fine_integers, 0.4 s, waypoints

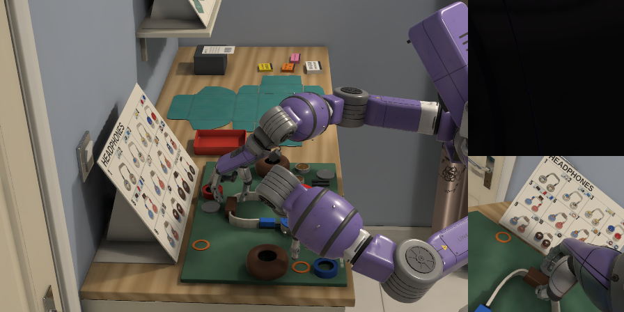R 682 1 59, 5 0 -100, 100 0 5, 38, tips 15 20 124, 24 73 125, 6 73 126, -10 40 66. L 509 209 75, 1 0 -100, 38 92 0, 47, tips 15 -4 124, 15 -89 124, 6 -44 75, -10 -41 66. Base. Camera 537 1467 988, 8 -87 -48, -100 -8 -3
68186,62,5851,22006,21989,556,3766,1526,2050,12434,2417,7297,12546,604,7335,12583,-990,4050,6579,50858,20859,7492,6088,30724,-9,4718,1503,-391,12357,1497,-8860,12394,601,-4358,7464,-983,-4062,6600,0,0,0

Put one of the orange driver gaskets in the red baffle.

66830,-2507,7540,20911,23048,605,3729,1538,2041,12435,2411,7239,12542,601,7342,12579,-995,4087,6565,50809,20965,6851,6325,30539,-25,3421,1538,-1156,11220,1514,-8006,10999,664,-4372,7401,-983,-3961,6600,-6,-24,-2
